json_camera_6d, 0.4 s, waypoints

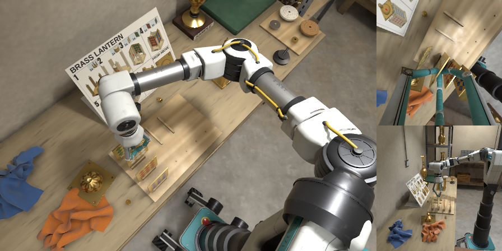R -182 83 884, -7 39 92, 74 64 -21, 0, tips 0 -7 199, 2 4 199, -5 4 198. Base. Camera 1808, 9 -37 -93
{"arm": {"position": [-0.182, 0.083, 0.884], "rotation": [0.674, -0.661, 0.330, 0.735, 0.643, -0.213], "gripper": 0.000, "thumb": [0.000, -0.007, 0.199], "index": [0.002, 0.004, 0.199], "middle": [-0.005, 0.004, 0.198]}, "base": [0.000, 0.000, 0.000]}

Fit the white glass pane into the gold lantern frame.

{"arm": {"position": [-0.085, -0.044, 0.878], "rotation": [0.326, -0.867, 0.377, 0.943, 0.329, -0.059], "gripper": 0.034, "thumb": [0.000, 0.017, 0.188], "index": [-0.025, -0.014, 0.183], "middle": [0.022, -0.013, 0.183]}, "base": [0.000, 0.000, 0.000]}
